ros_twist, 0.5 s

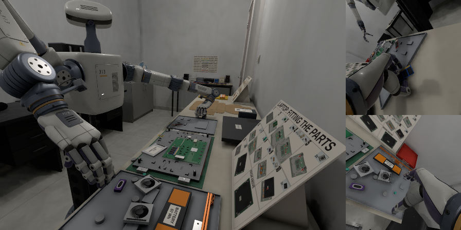R 414 -428 150, 0 0 -100, 100 0 0, 96, tips 15 -12 123, 21 106 124, 4 106 125, -13 107 122, -28 104 102. L 494 507 -10, 0 -25 -97, 50 84 -22, 25, tips 16 -19 107, 17 -74 108, 6 -44 74, -10 -40 66, -22 -39 59. Base. Camera 693 -665 380, -32 90 -30, 94 34 3

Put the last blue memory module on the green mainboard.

right_twist: {linear: {x: 0.000, y: 0.000, z: 0.000}, angular: {x: 0.00, y: 0.00, z: 0.00}}
right_gripper: {position: 0.096}
right_thumb: {thumb_x: 0.000, thumb_y: 0.000, thumb_z: 0.000}
right_index: {index_x: 0.000, index_y: 0.000, index_z: 0.000}
right_middle: {middle_x: 0.000, middle_y: 0.000, middle_z: 0.000}
right_ring: {ring_x: 0.000, ring_y: 0.000, ring_z: 0.000}
right_little: {little_x: 0.000, little_y: 0.000, little_z: 0.000}
left_twist: {linear: {x: 0.000, y: 0.000, z: 0.000}, angular: {x: 0.00, y: 0.00, z: 0.00}}
left_gripper: {position: 0.012}
left_thumb: {thumb_x: 0.001, thumb_y: -0.010, thumb_z: 0.000}
left_index: {index_x: 0.002, index_y: 0.021, index_z: 0.000}
left_middle: {middle_x: 0.000, middle_y: 0.000, middle_z: 0.000}
left_ring: {ring_x: 0.000, ring_y: 0.000, ring_z: 0.000}
left_little: {little_x: 0.000, little_y: 0.000, little_z: 0.000}
cmd_vel: {linear: {x: 0.000, y: 0.000}, angular: {z: 0.000}}
